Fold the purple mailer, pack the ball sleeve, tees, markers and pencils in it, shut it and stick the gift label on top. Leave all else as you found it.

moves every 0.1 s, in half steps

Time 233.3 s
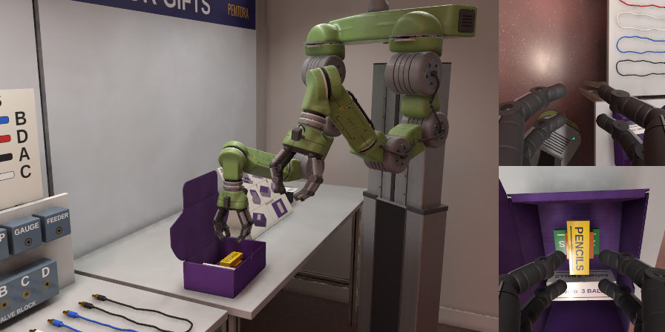C511 R485629610498600499592501460032t518477647i518525646m482525647r482476647e547583656 L519568518469594482411479541033t519525646i518476647m482475646r482525646e589557565

Rt500505498i500493498m500492498r500508498 L429428579519440520500t500497500i500504500m500504500r500496500
Rt500503500i500498500m500498500r500502500 L429428579519440520500t500493499i500510498m500509498r500491498
R499500502i500496500m500495500r500504500 L428428581519440520500t500486495i500519493m500518493r500482493
Ri500498501m500498501 L428428581520442523500t500501501i500497501m500497501r500503501
R501498502t500502499i500496499m500495499r500505499e496500499 L431428580520444523500e444458521
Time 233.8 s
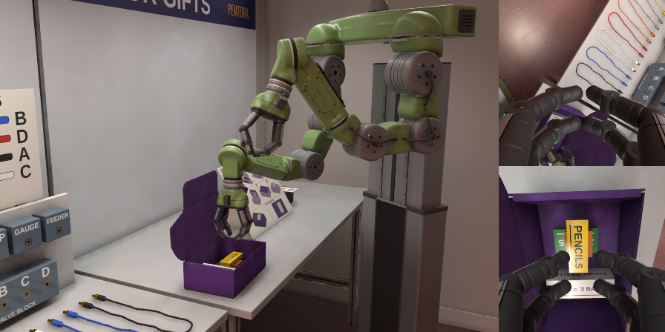C511 R485629610499600500592501460025t518480647i518521646m482520647r482480646e546582656 L499549538462590479410459484009t519514644i518490643m482489643r482511643e575549568

Rt501500500i500498500m500499500r500501500 L437434573519448520500i500486505r500513505e449458525
Rt500499500 L448444562518456518500t500504501e454466522
Rt500499501i500500501r500498501 L470468537511474512500e473482513
hold
hold
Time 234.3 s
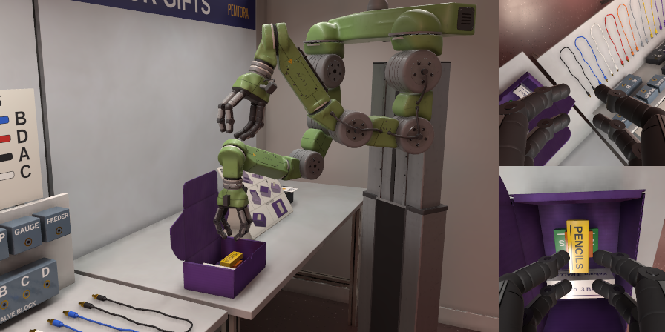C511 R485629611499600499592501460024t518480647i518520647m482519646r482480647e547582656 L489540549459588477422453458026t519521647i518479647m482479646r482521646e566541572

Rm500501500
L504498499
hold
B500502498
B500506491
